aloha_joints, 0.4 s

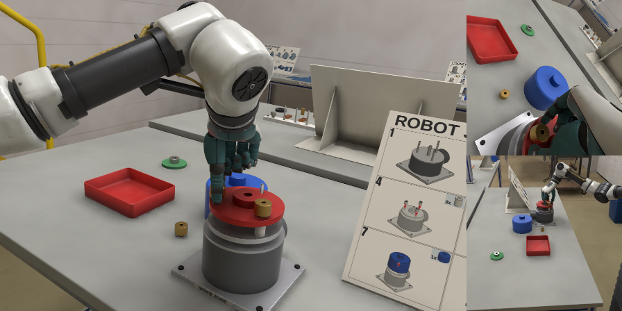R joints 48 55 60 70 -93 -52, 496 -585 149, 0 -1 -100, 84 54 0, 19, tips 16 23 124, 15 70 126, 6 44 74, -10 40 66, -21 39 59. Torso joints 335. Base. Camera 79 -900 387, 77 54 -33, 60 -80 8
[0.834, 0.952, 1.056, 1.215, -1.617, -0.899, 0.20, 0.016, 0.023, 0.124, 0.015, 0.070, 0.126, 0.006, 0.044, 0.074, -0.010, 0.040, 0.066, -0.021, 0.039, 0.059, 0.335, 0.000, 0.000, 0.000]

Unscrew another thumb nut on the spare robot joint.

[0.464, 1.083, 1.458, 1.090, -1.292, -0.088, 0.20, 0.015, 0.023, 0.124, 0.015, 0.071, 0.126, 0.006, 0.043, 0.074, -0.010, 0.040, 0.065, -0.021, 0.039, 0.059, 0.335, 0.000, 0.000, 0.000]
